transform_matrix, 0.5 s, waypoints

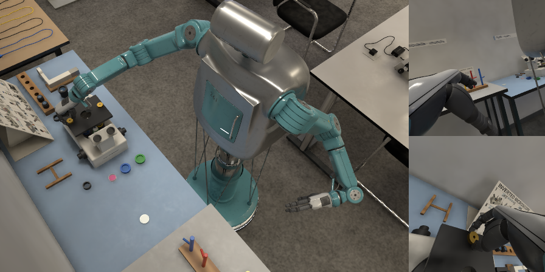R 551 -474 179, 1 -1 -100, 90 -44 1, 4, tips 2 33 125, 27 59 126, 6 45 69. L 45 399 150, 46 -58 -67, -83 -1 -55, 96, tips 15 12 123, 21 -106 124, 4 -106 125. Base. Camera 735 543 1471, -39 -39 -84, -77 64 6
right matrix: 0.442 0.897 0.011 0.551 0.897 -0.442 -0.008 -0.474 -0.003 0.013 -1.000 0.179; gripper: 0.004; thumb: 0.002 0.033 0.125; index: 0.027 0.059 0.126; middle: 0.006 0.045 0.069
left matrix: -0.313 -0.832 0.457 0.045 -0.815 -0.012 -0.580 0.399 0.488 -0.554 -0.674 0.150; gripper: 0.096; thumb: 0.015 0.012 0.123; index: 0.021 -0.106 0.124; middle: 0.004 -0.106 0.125
base: 0.000 0.000 0.000

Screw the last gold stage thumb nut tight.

right matrix: 0.442 0.897 0.010 0.551 0.897 -0.442 -0.008 -0.474 -0.003 0.012 -1.000 0.179; gripper: 0.000; thumb: 0.017 0.038 0.123; index: 0.017 0.055 0.125; middle: 0.006 0.045 0.068
